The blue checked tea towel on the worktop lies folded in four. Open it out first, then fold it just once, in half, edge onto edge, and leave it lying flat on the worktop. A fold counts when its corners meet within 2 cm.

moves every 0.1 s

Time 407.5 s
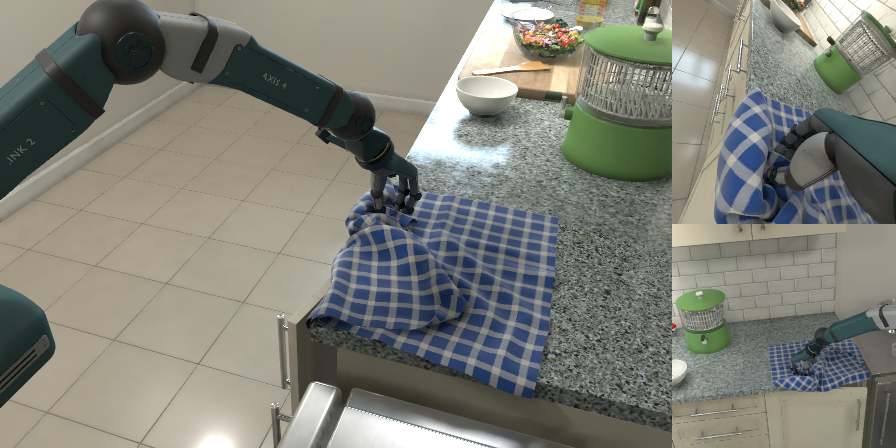C533 R523648486496600494583506556017t516531624i521563625m504564625e437554428

R497498498t500503500i500496500m500496500
R497498498t500503500i500496500m500496500
R497498498t500503500i500496500m500496500
R498499498t499503500i500496500m500495500
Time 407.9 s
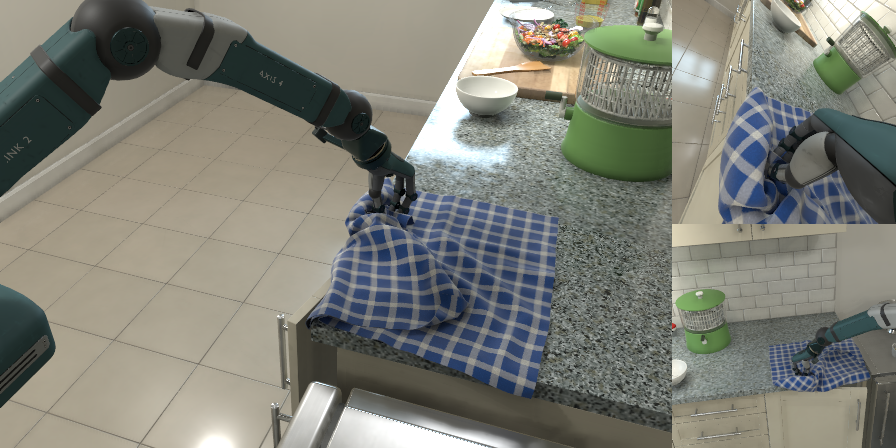C533 R522647485496600494583507556009t516534624i521558625m504559625e436553427

R499499499t499503500i500495500m500495500
Rt500504500i500495500m500495500
Rt500504500i500495500m500495500
Rt500499500i500495500m500495500
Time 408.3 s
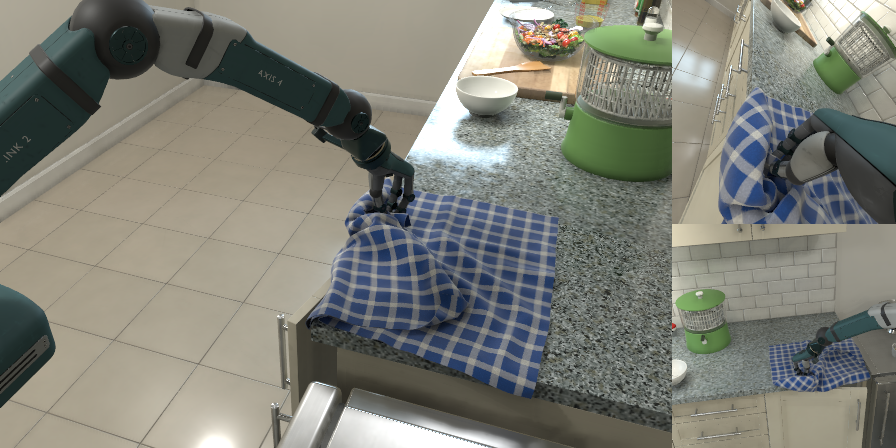C533 R521647485496600494583507556000t515538624i521553626m504553625e436552427

Ri500494499m500495500
Rt500498500i500493498m500495500
Rt500506499i500497499m500500499
Rt501511497i499496498m500499498
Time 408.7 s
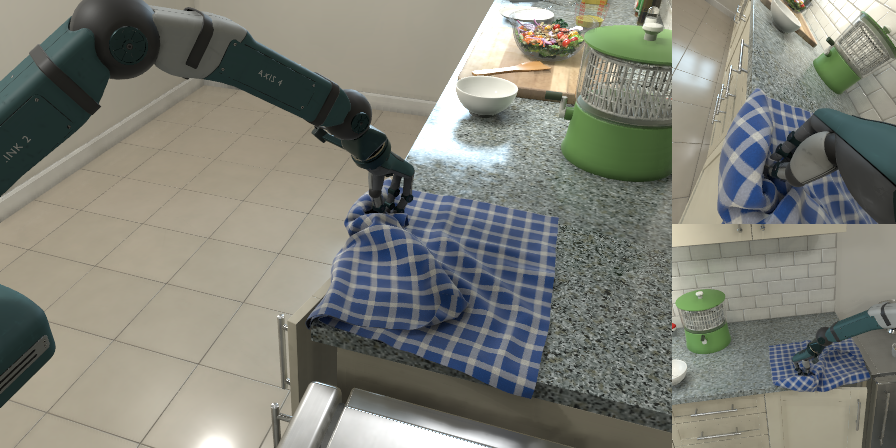C533 R521647485496600494583507556000t515536625i521550626m504550625e436552427

Rt502520494i499490496m501496497
Rt504531486i498480490m501491495
Rt506541477i497472484m501487492
hold
Rm501487492
Rt506540477
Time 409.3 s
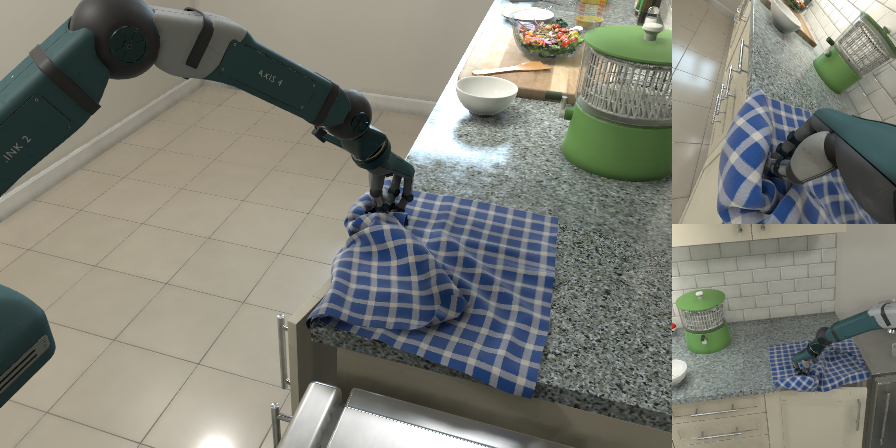C533 R522647485496600494583506556000t515539624i521551626m504550625e436552427

hold
Ri497472484
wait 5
R500499500
R502494501500499499500
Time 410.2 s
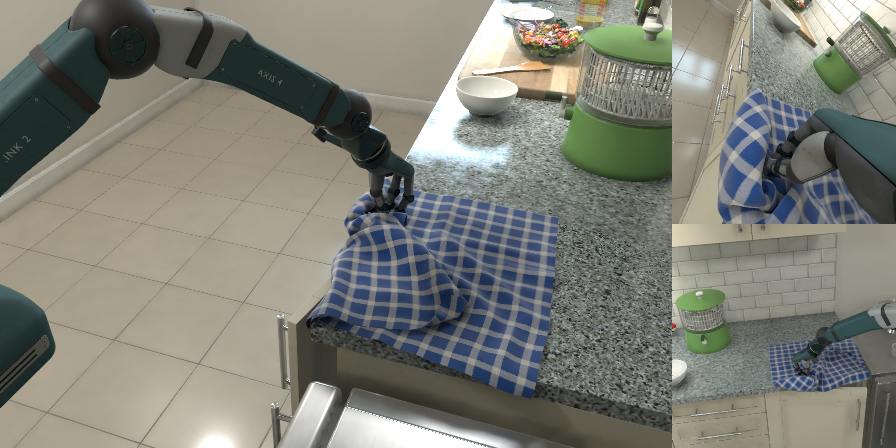C533 R521647485496600494583507556000t514540624i521550625m503549625e436552427

R505488502500499498500
R507484503500498497500
R507484503500498497500
R509484505500497497500
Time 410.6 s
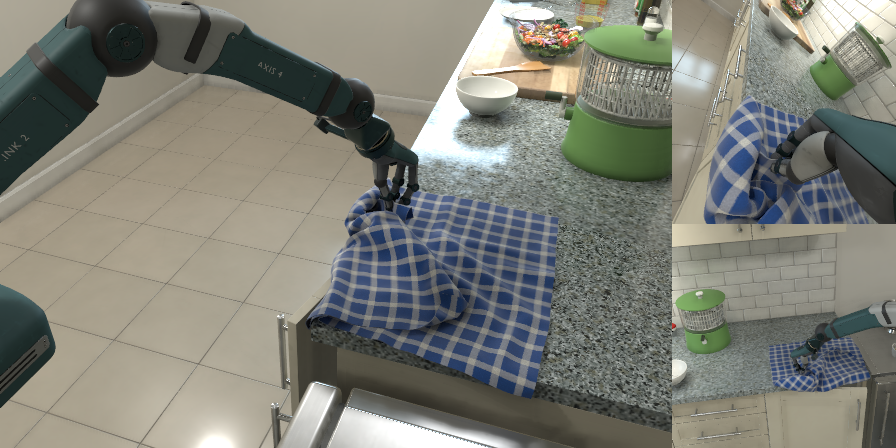C533 R524642486499600494581504558000t514540624i521550625m503549625e435551426

R511485507499497497500
R513486508499496496500
R514486507499496496500
R513487506499497496500
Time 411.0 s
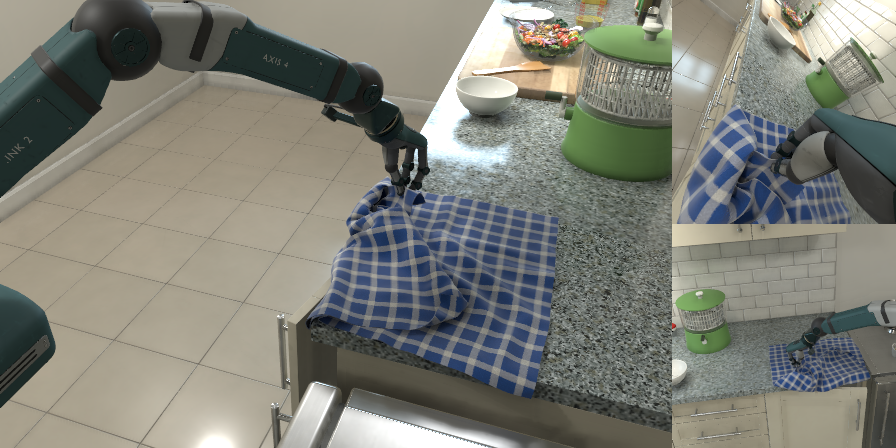C533 R529636489505600493578501562000t514540624i521550625m503549625e436553427

R512488506499497497500
R508492504
hold
hold
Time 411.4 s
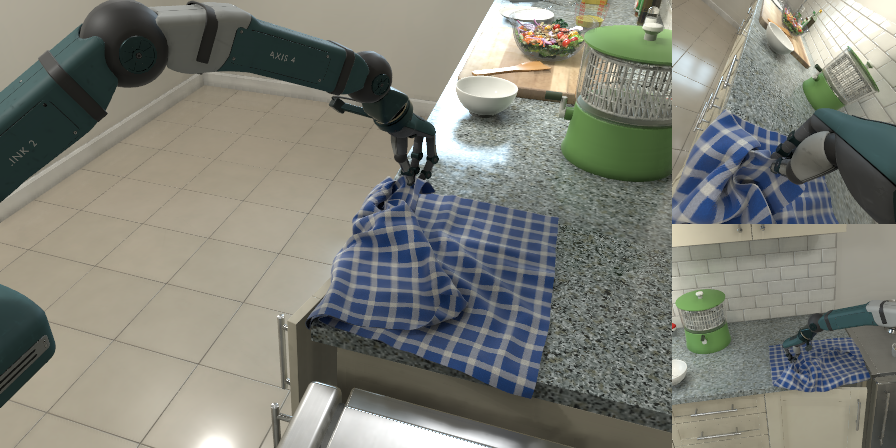C533 R532632491507599492577500564000t514540624i521550625m503549625e437555428

hold
hold
hold
hold
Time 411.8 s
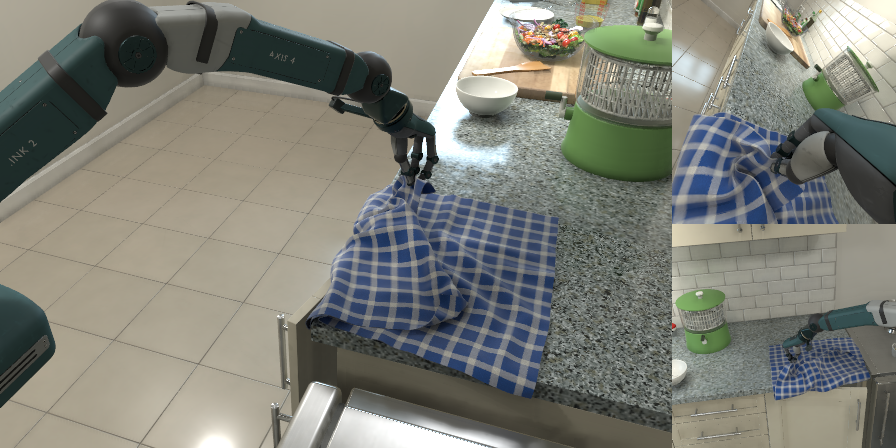C533 R532632491507599492577499564000t514540624i521550625m503549625e437555428

hold
hold
hold
hold
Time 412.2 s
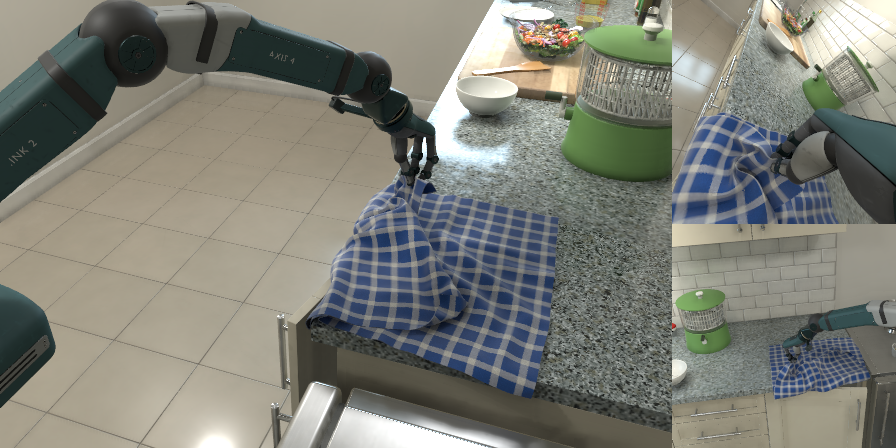C533 R532632491507599492577499564000t514540624i521550625m503549625e437555428

hold
hold
hold
hold
hold
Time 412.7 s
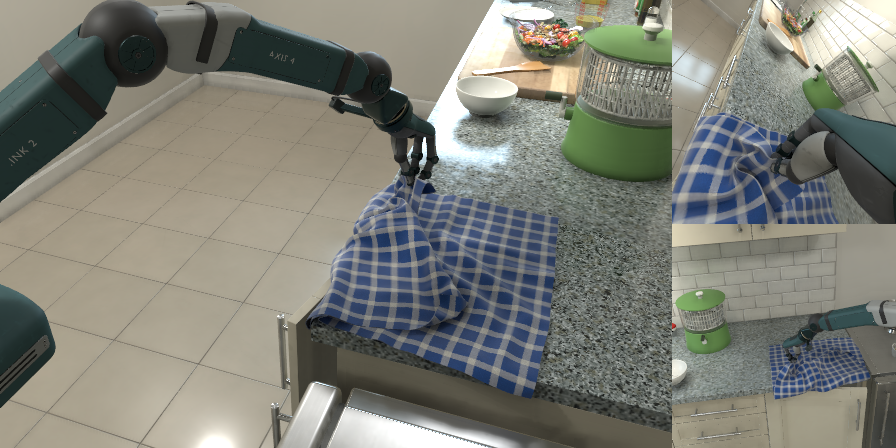C533 R532632491507599492577499564000t514540624i521550625m503549625e437555428

hold
R505493503501498496500
R510486505501497493500
R513483507501496491500
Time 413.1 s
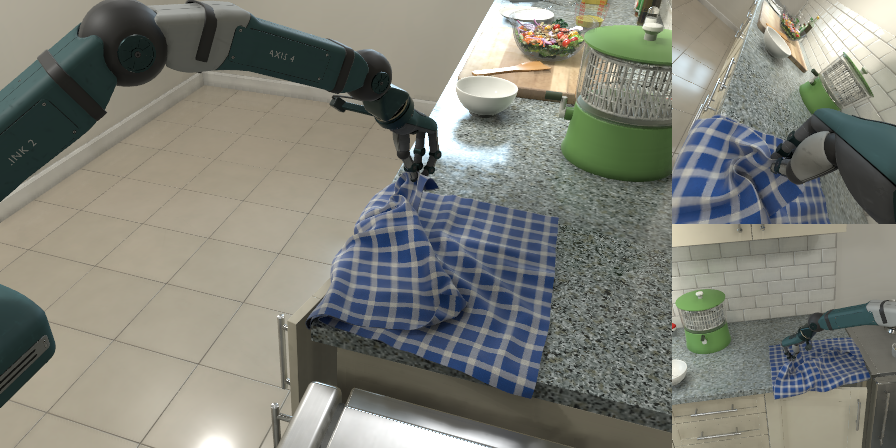C533 R535630492512599493575495566000t514540624i521550626m503549625e437555428

R514483509501496491500
R515484510501496491500
R516486509501496491500
R518489508501496491500
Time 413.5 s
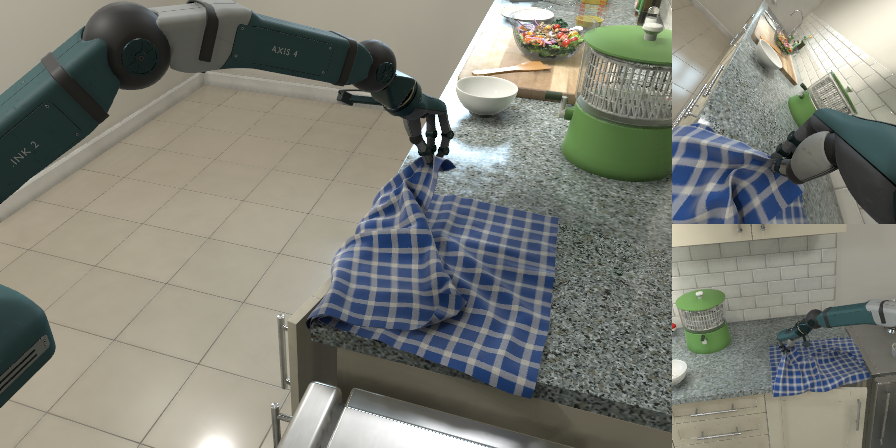C533 R541623495525597496570485570000t514540624i521550626m503549625e438556428

R521491507500497491500
R523496506500497492500
R524498505500497492500m503487493
R524501505499498493500
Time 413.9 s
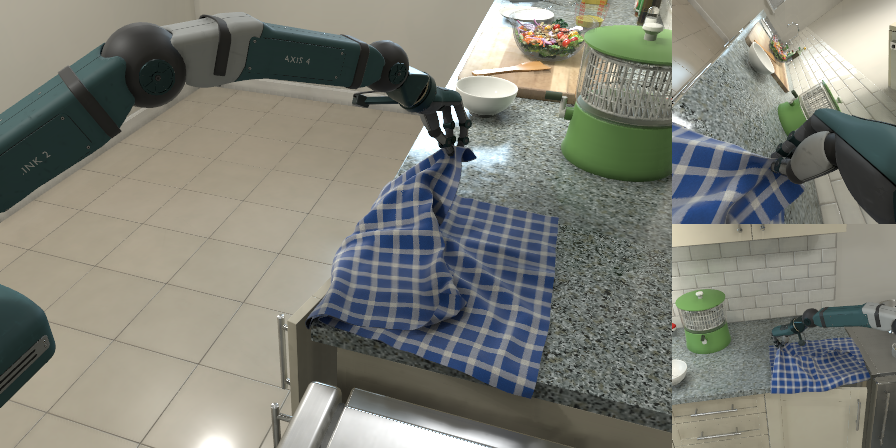C533 R550621498536593497565478573000t514540624i521551626m503549625e442563430

R524502504499498494500
R524503504499498494500
R521503504499499495500
R513502503500499497500
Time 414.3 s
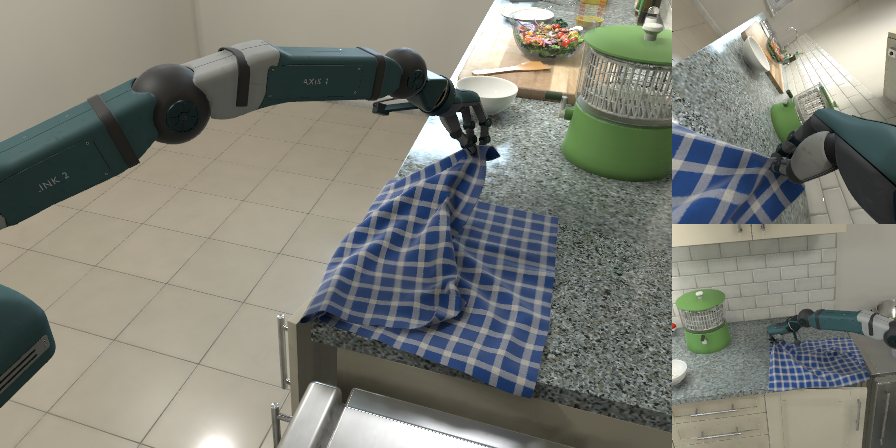C533 R560622500543590496561475575000t514540624i521551626m502549625e447577432

hold
hold
R500499500500500499500
R500500500
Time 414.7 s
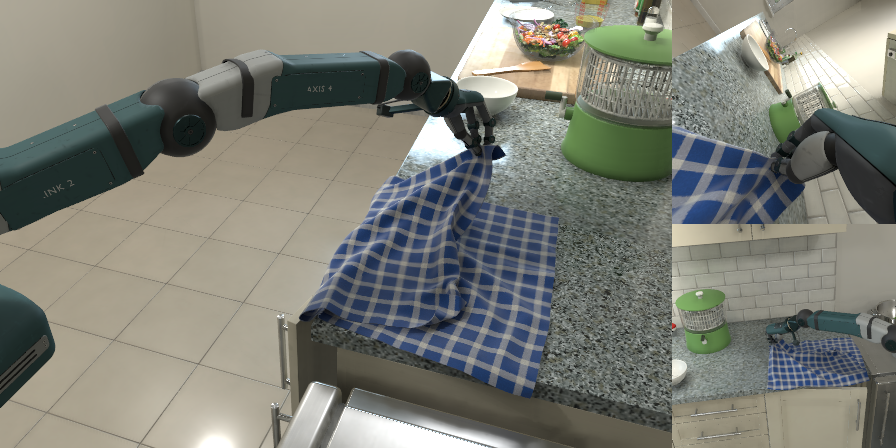C533 R561622500544590496560474575000t514540624i521551626m502549625e448580432

hold
hold
hold
hold
R501494504502500498500
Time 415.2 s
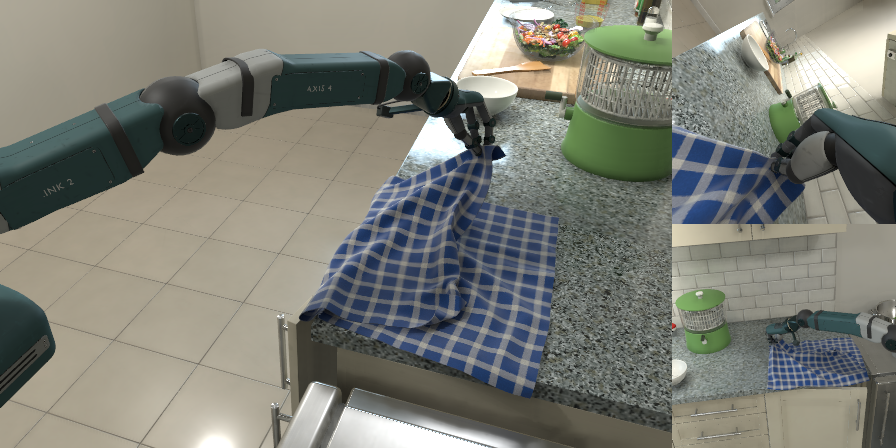C533 R561622500544590496560473575000t514540624i521551626m502549625e448579432

R503487508503499495500
R504484510504499493500
R504485510504499493500
R504485510504499494500
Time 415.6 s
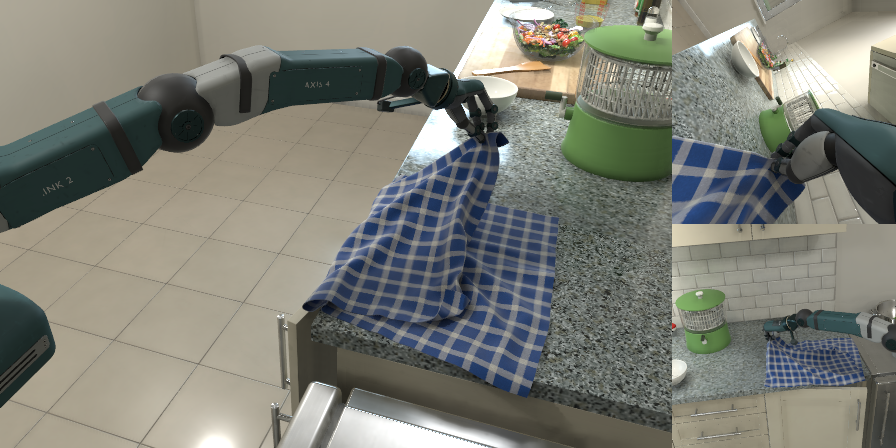C533 R563616504551586501557465574000t514540624i521551626m502549625e447578433

R504485511504499494500
R504485511504499493500
R504486510503499494500
R503490506502499496500
